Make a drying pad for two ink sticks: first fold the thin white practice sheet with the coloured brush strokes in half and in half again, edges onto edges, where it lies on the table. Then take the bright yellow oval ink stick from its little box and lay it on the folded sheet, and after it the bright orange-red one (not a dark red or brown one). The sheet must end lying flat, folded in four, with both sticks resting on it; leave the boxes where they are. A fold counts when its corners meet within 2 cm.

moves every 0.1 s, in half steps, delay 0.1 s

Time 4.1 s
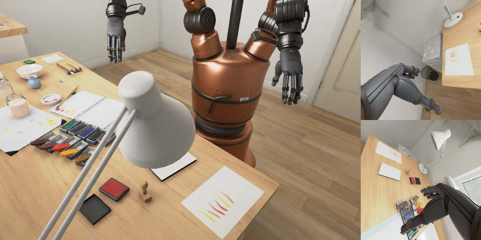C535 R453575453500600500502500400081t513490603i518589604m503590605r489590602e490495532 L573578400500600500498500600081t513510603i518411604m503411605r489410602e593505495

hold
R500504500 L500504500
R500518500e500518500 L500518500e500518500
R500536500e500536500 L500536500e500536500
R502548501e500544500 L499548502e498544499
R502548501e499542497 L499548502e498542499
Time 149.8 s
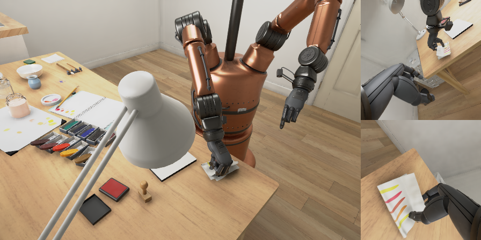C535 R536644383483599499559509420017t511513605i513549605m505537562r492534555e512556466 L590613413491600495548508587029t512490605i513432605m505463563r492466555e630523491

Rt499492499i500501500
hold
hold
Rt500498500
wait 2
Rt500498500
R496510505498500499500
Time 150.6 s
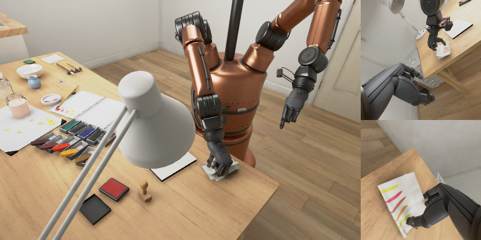C535 R536644383483599499559509420025t510505604i514549604m505537562r492534555e512556466 L590613413491600495548508587029t512490605i513432605m505463563r492466555e630523491

R496510505495500496500t499498500
hold
R496508505500500500500
hold
hold
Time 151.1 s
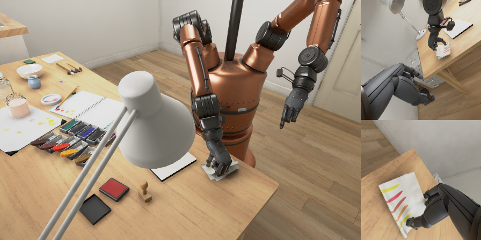C535 R536644384485599496559506419028t509503604i513550604m505537562r492534555e511555467 L590613413491600495548508587029t512490605i513432605m505463563r492466555e630523491

Rt500498500
Rt500501501
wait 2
Rt499499501
hold
Rt499497500
Rt499494499
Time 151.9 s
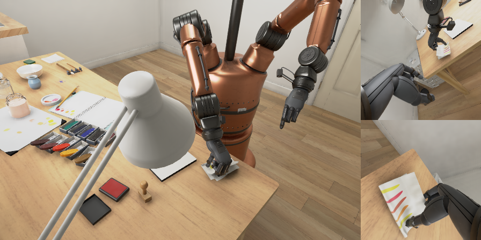C535 R536644384485599496559506419029t508502605i513550604m505537562r492534555e511555467 L590613413491600495548508587029t512490605i513432605m505463563r492466555e630523491

Rt499493499
Rt499493499
Rt499494498
hold
hold
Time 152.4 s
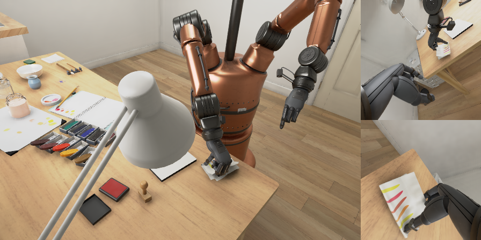C535 R536644384485599496559506419038t507493604i513550604m505537562r492534555e511555467 L590613413491600495548508587029t512490605i513432605m505463563r492466555e630523491

Rt500501500
Rt499495499
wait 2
Rt500496499
Rt500497499
Rt500497499
hold
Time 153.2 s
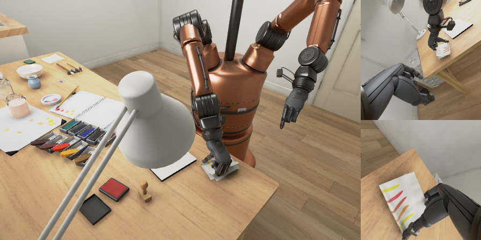C535 R536644384485599496559506419047t506484600i513550604m505537562r492534555e511555467 L590613413491600495548508587029t512490605i513432605m505463563r492466555e630523491

hold
Rt506517504i499511501m500500501r500500501
hold
Rt505519503i499510501
R500508500t502514501
Rt501512500
Rt500510500
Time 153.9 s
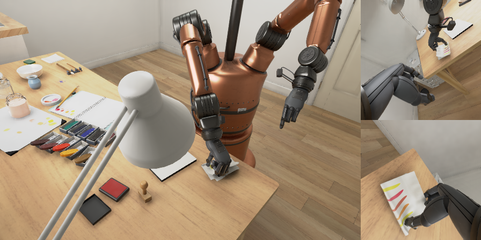C535 R535644384485599497559506419028t512504605i513553604m505537563r492534556e510555467 L590613413491600495548508587029t512490605i513432605m505463563r492466555e630523491

Ri499505502
Rt501503500i500499501m500500499r500500499
Rt501507499i501494499m500500497r500500498
Rt501511498i501491498r500500497
Rt501507499i501494499m500500497
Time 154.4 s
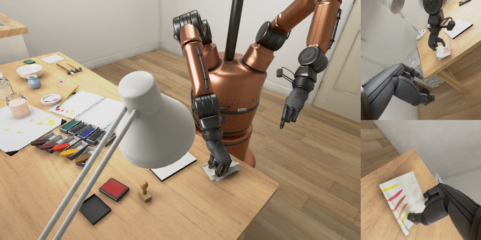C535 R536644384485599497559506420017t513514604i514550604m505537561r492534554e511555466 L590613413491600495548508587029t512490605i513432605m505463563r492466555e630523491

Rt500503500i500497501m500500497r500500498
Rr500500498
Rm500500498r500501498
Rt500501500r500501499
Rm500500501r500501501
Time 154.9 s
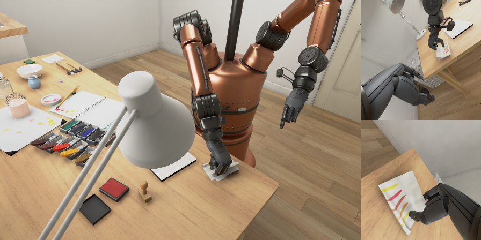C535 R536644384485599497559506420010t513518604i514545604m505537558r492535552e511555466 L590613413491600495548508587029t512490605i513432605m505463563r492466555e630523491

Rm500500502r500500502
Ri500501501m500500503
hold
Rr500500501
Rm500500501
Rt499490500i500501500
hold
Rt499491500
Rt499495500
hold
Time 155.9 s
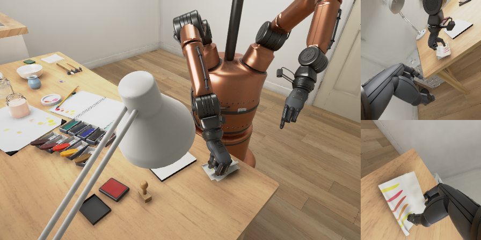C535 R536644384485599497559506420019t511510604i514545604m505537560r492534553e511555466 L590613413491600495548508587029t512490605i513432605m505463563r492466555e630523491

Rt500497500
hold
Rt500497500
hold
hold
Rt499498500
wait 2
R497508503497500497500t500499500
R496508505495500496500
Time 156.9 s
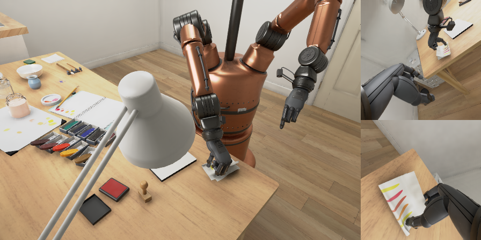C535 R536644384485599496559506419025t510503604i514545604m505537560r492534553e510555467 L590613413491600495548508587029t512490605i513432605m505463563r492466555e630523491

R496508505497500497500i500501500
hold
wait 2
Rt500501501
Rt499499501i500499500
hold
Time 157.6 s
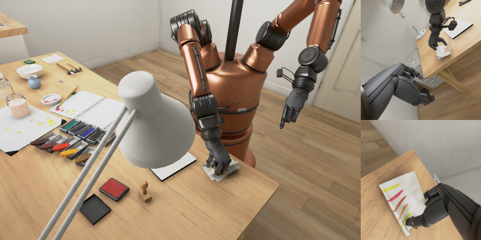C535 R536644384488599494559502419025t510503605i514546604m505537560r492534553e508555467 L590613413491600495548508587029t512490605i513432605m505463563r492466555e630523491

Rt499495500
Rt499494499
Rt499493499
Rt499493498
Rt499494499
Rt499494498
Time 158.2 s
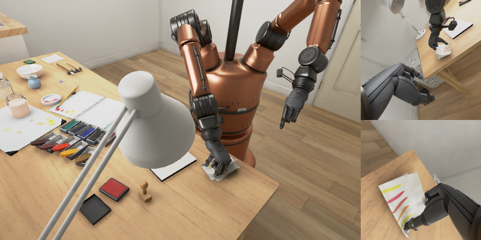C535 R536644384488599494559502419033t508495604i514545604m505537560r492534553e508555467 L590613413491600495548508587029t512490605i513432605m505463563r492466555e630523491

hold
Rt500496499
Rt500497499
R499508504500500500500 L499500497t500492500i500506500
R497508503496500499500 L489508483504506501500t500486500i500512500
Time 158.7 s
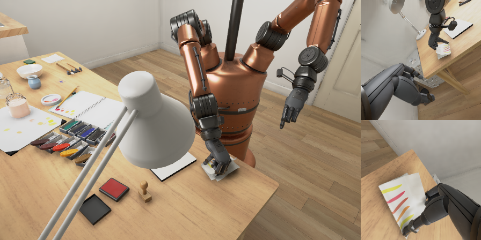C535 R536644384488599494559502419039t508489603i514545604m505537560r492534553e508555467 L590613413491600495548508587029t512489605i513432605m505463563r492466555e630523491

R497506503495500496500 L479516464507512505500i500512500
R499506504497500497500t500501500 L468524443511518506500t500498500i500502500m500500499
R501506503t500501500 L458530431512524509500t500498500i500503500m499500500
R506506500 L445536426512524509500
R511506500t500502501 L438538427514522509500i500503500
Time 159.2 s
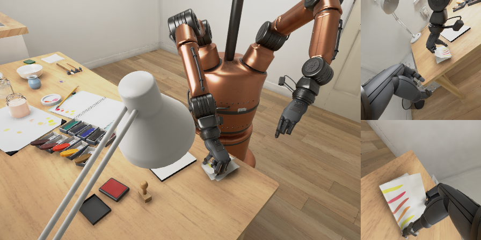C535 R536644384490599491559498419040t508488602i514545604m505537560r492534553e507555467 L583618401487599504559504580013t512479605i513442606m505463562r492466555e626534480

R513504501 L435536439512518507500t500498499i500503499
R513504501i500502501 L439532451511512506500t500499500i500501500
R512504502t501500500 L451524466507508505500
R510504502 L464518476503506503500
Rt500499500 L482508487
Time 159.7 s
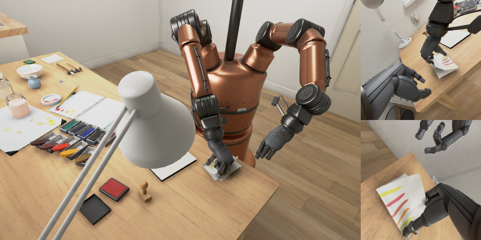C535 R539644384490599491559499419038t507489602i515543603m505537560r492534553e509555467 L566628387482597518571500570009t512476605i513445606m505464562r492466555e609564464

hold
R502504501
hold
hold
R501498503
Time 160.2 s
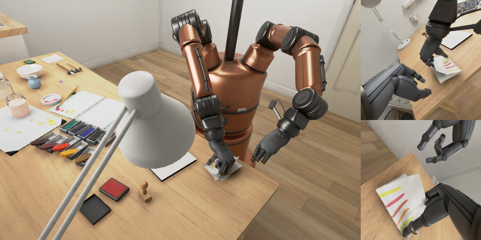C535 R539644383490599491559499419039t507488602i515542603m505537560r492534553e509555467 L565629386482597518572500570009t512476605i513445606m505464562r492466555e609565464

R501492503
R500488500503502499500
R500488500505506498500
R501492498505504498500
hold
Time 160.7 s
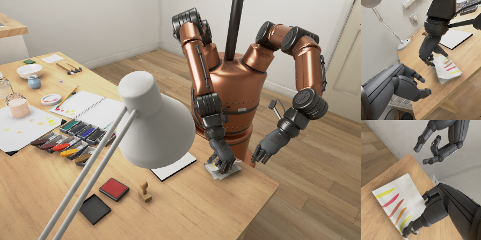C535 R539642384490599494557500418040t507488602i514545604m505537560r492534553e510554467 L565629386482597518572500570009t512476605i513445606m505464562r492466555e609565464

hold
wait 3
R497498501502502501500t505515503i498520502m500500502r500499502
R495496502503502499500t505504502i498542500
R495492502505504498500t505498500i499539499
R492492503505504498500i500524497
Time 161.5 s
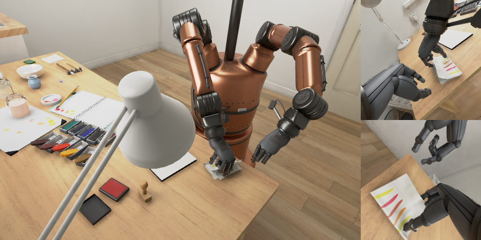C535 R539642384491600496556502417048t511495604i512574607m505537562r492534555e510554467 L565629386482597518572500570009t512476605i513445606m505464562r492466555e609565464

R492492503505504498500
R492492505507506498500
R490490505507506498500
R492490505507506498500
R490490505507506498500
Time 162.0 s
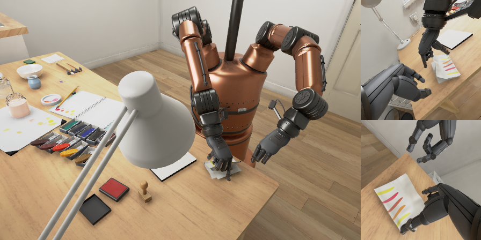C535 R537640385493600502552505415061t513489603i512589604m505537562r492533555e510553468 L565629386482597518572500570009t512476605i513445606m505464562r492466555e609565464

R490490503507506498500
R490492503507506498500
R494494504507504498500
R497496503
hold
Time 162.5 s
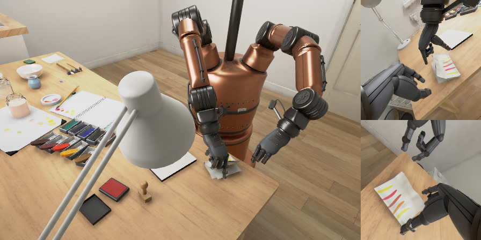C535 R534637386495599509548510413061t513489603i512589604m505537562r492533555e510552468 L565629386482597518572500570009t512476605i513445606m505464562r492466555e609565464

hold
hold
R488498508500512500500 L485506501494502498500
R478498517500522500500 L470512499491504495500
R479498522500518500500 L461516500488504493500
R485500522500510500500 L458520499486504492500
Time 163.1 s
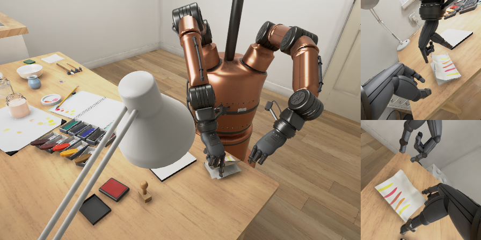C535 R531637389496599510539510408061t513489603i512589604m505537562r492533555e510547470 L560631385485598514573501568009t512476605i513445606m505464562r492466555e606565464

R491498514 L460526498486504492500
R498498506500502500500 L462530498487504495500
L473536505496502500500
L482538508505502504500
L489528511510500508500
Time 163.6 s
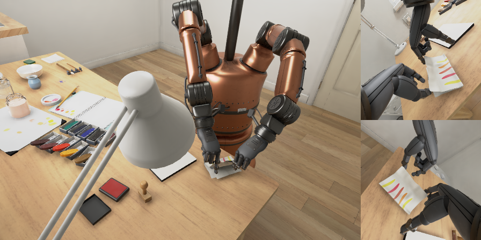C535 R530637391497599510536510407061t513489603i512589604m505537562r492533555e510546471 L552638385489599506575505566009t512476605i513445606m505464562r492466555e601568464

L493514512511500511500
L499508508
R500500500 L499510502503500503500
L497510501
L499510502
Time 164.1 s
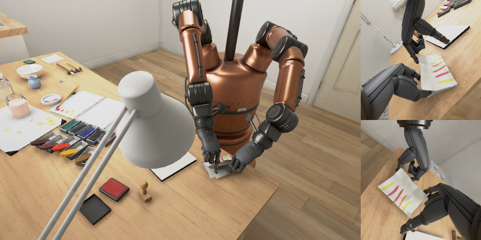C535 R530637391496599510536510407061t513489603i512589604m505537562r492533555e509546471 L550643387483598513575504566009t512476605i513445606m505464562r492466555e601574463

hold
hold
L499510502t501500500
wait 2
R502498505500496500500
R504496512500492500500
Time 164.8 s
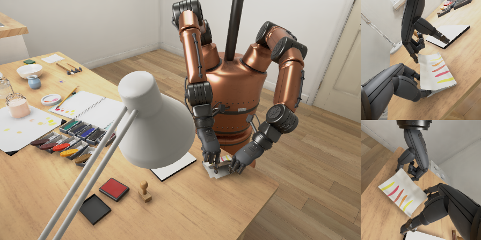C535 R530637391496599510536510407061t513489603i512589604m505537562r492533555e509546471 L550643387483598513575504566009t513476604i513445606m505464562r492466555e601574463

R503492516
R501490515 Lt500501500
R499486515
R496484516
R494482517
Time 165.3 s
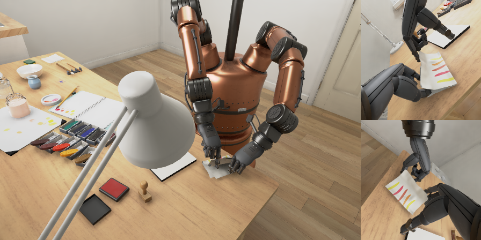C535 R530635395496599509539510408061t513489603i512589604m505537562r492533555e508541474 L550643387483598513575504566009t513476604i513445606m505464562r492466555e601574463

R490478520
R488478525
R487482529
R485486533
R484488537
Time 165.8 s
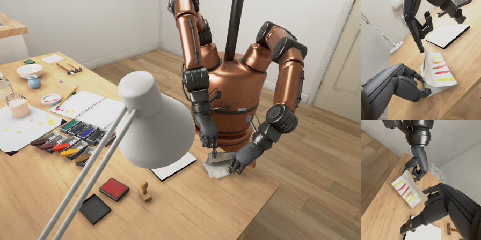C535 R527629402496599509539510408061t513489603i512589604m505537562r492533555e504534480 L550643387483598513575504566009t513476604i513445606m505464562r492466555e601574463

R484494537
R485500535
R490504522
hold
hold
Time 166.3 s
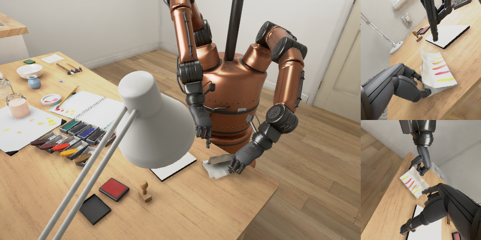C535 R524629410496599509539510408061t513489603i512589604m505537562r492533555e501530484 L550643387483598513575504566009t512476604i513445606m505464562r492466555e601574463

hold
hold
hold
L499504502
L499498502
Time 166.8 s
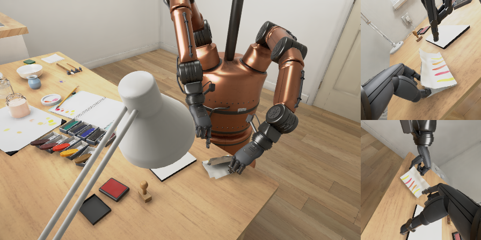C535 R524629410496599510539510409061t513489603i512589604m505537562r492533555e501530484 L550643387483598513575504566009t512476604i513445606m505464562r492466555e601574463

L500492500t501501501
L500486500
L501484498
L501486498t500499500
hold
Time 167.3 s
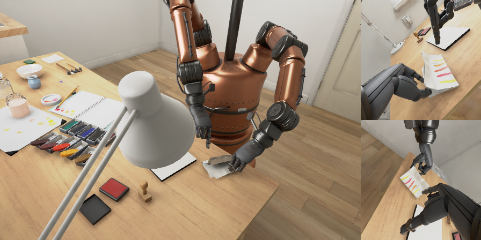C535 R524629410496599510539510409061t513489603i512589604m505537562r492533555e501530484 L550641387483598513575504566010t513477605i513445606m505464562r492466555e602572464

hold
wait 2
R500500496 L499506502
R500502489 L499512504
R504504484499498502500 L499514502
R507506481 L500512500
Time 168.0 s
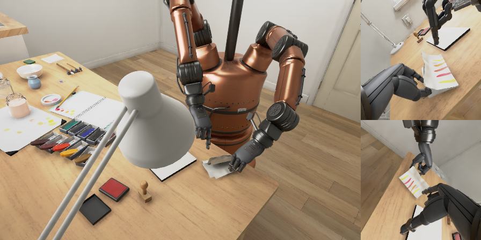C535 R524629408496599510539511409061t513489603i512589604m505537562r492533555e502532483 L550642387483598513575504566009t513476605i513445606m505464562r492466555e602573464

R510508480500500500500 L500510500
R508510478 L500508500
R508510478
R510510478 Lt499500500
R511510476
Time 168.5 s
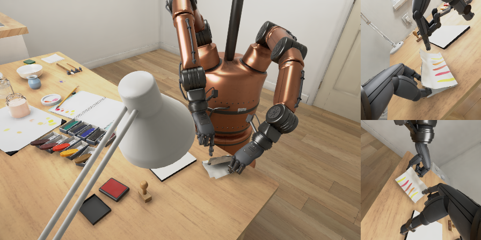C535 R526632402496599510540511409061t513489603i512589604m505537562r492533555e505536478 L550643387483598513575505566009t514476605i513445606m505464562r492466555e601574463

R508512478 Lt498500499
R508516479
R508516479
R510518480 Lt498500500
R509518482
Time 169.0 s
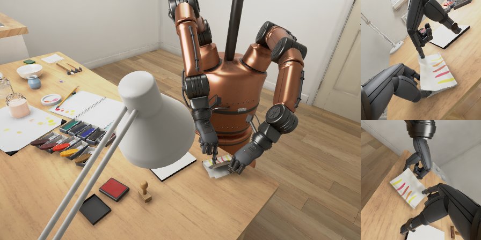C535 R529635397496599510540511409061t513489603i512589604m505537562r492533555e506541474 L550643387483598513575504566010t513476604i513445606m505464562r492466555e601574463

R506520485
R504520489
R504518491 Lt497499500
R503516493
R502510494
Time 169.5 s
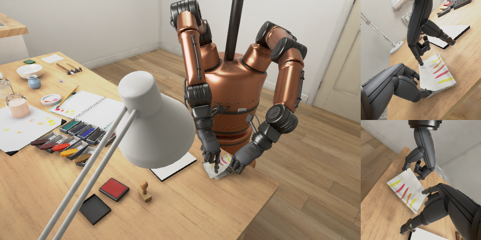C535 R530640394496599510540511409061t513489603i512589604m505537562r492533555e508546471 L550643387483598513575504566009t513476604i513445606m505464562r492466555e601574463

R501508498
hold
hold
hold
R500502500
R500504500
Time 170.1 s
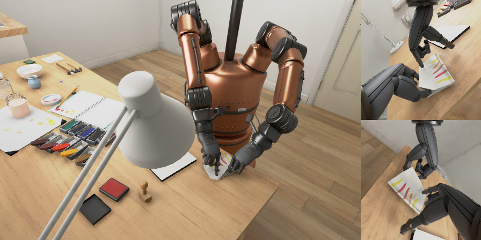C535 R531642393496599509540510409061t513489603i512589604m505537562r492533555e508548470 L550643387483598513575504566009t513476604i513445606m505464562r492466555e601574463

R499504502 L502500501
L502494501t497500501
R500502500 L508492497
L514492492t500500501
L519496488t502500500
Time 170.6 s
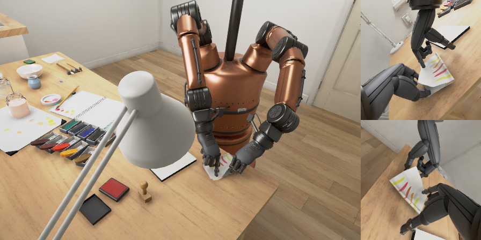C535 R531643393496599509540510409061t513489603i512589604m505537562r492533555e508548470 L551642387483598513575504566009t510476605i513445606m505464562r492466555e602574463

Ri501500500 L522496487
L526490487
L531484486
L533470491
Ri500501500 L533452502
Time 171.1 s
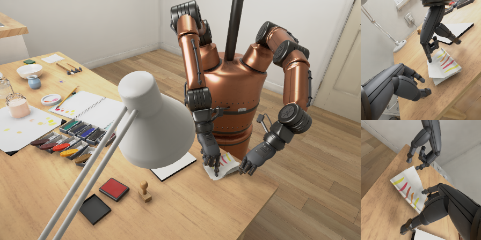C535 R531643393496599509539510409061t513489603i513588604m505537562r492533555e508548470 L559639383483598513575504566009t512476605i513445606m505464562r492466555e605575463

L538436512498498499500
L545430521498496499500
L549442536497488497500
L548462548493482495500
L551468558492478493500
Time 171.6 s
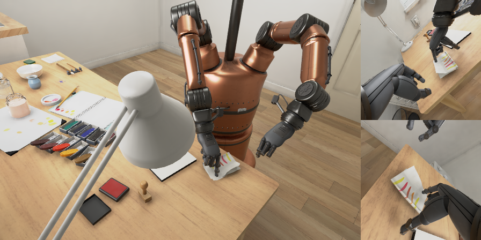C535 R531643393496599509539510409061t513489603i513589604m505537562r492533555e508548470 L571623390484598508569506572009t512476605i513445606m505464562r492466555e618549470

L558468567492476493500
L557466569492476493500
L554468565492476493500
L545474556494480493500
L535480543495484496500
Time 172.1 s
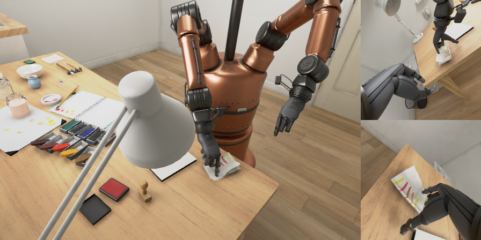C535 R531643393496599509540510409061t513489603i513589604m505537562r492533555e508548470 L586615407490599496552508585009t512476605i513445606m505464562r492466555e628527486

L524486528497490497500
L511494515
hold
L500500500
hold
hold
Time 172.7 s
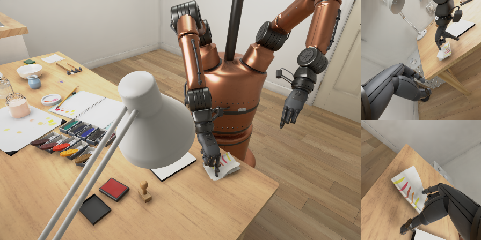C535 R531643393496599509539510409061t513489603i513589604m505537562r492533555e508548470 L589613411491599495548509587009t512476605i513445606m505464562r492466555e629523490

R501500498
R502500494i501499500
R502500488
R502500484
R503500482
R503500482
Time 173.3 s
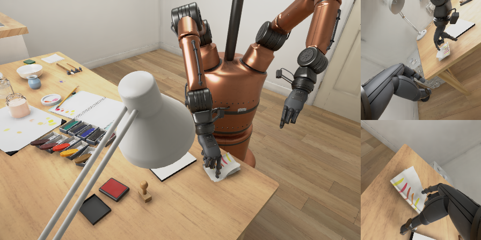C535 R531643390496599509539510409061t513489603i514588604m505537562r492533555e509551469 L589613411491599495548509587009t512476605i513445606m505464562r492466555e629523490

R503500482i499500499
R504500484i499499500
Ri499498500
Ri500497501
Ri500495502
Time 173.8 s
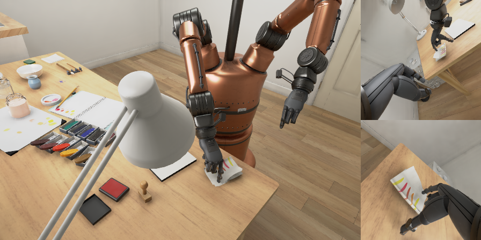C535 R532643386496599509539510409060t513489603i513587604m505537562r492533555e510553467 L589613411491599495548509587009t512476605i513445606m505464562r492466555e629523490

Ri500494502
R500500500i500494502
Ri500494501
hold
Ri501496501
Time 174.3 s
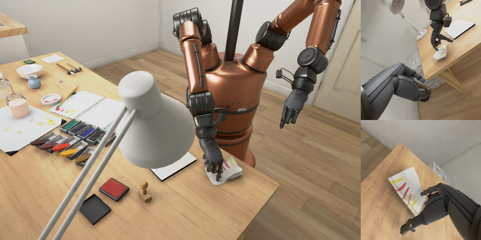C535 R532643386496599509539510409056t513489603i513580606m505537562r492533555e510553467 L589613411491599495548509587009t512476605i513445606m505464562r492466555e629523490

hold
hold
hold
hold
Ri501499500
hold
hold
hold
Ri500499500
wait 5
Ri500498501
hold
hold
hold
hold
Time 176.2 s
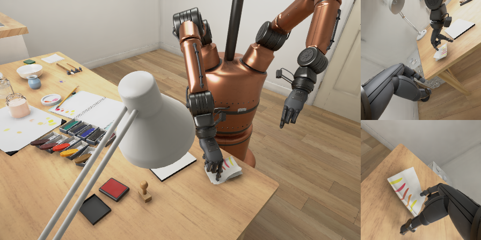C535 R532643386496600509539510409057t513489603i513580606m505537562r492533555e510553467 L589613411491599495548509587009t512476605i513445606m505464562r492466555e629523490

Ri501500500
hold
Ri500501499
hold
Ri500501500
hold
hold
Ri501500500
hold
hold
hold
Ri500501500
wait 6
Ri500502499
hold
hold
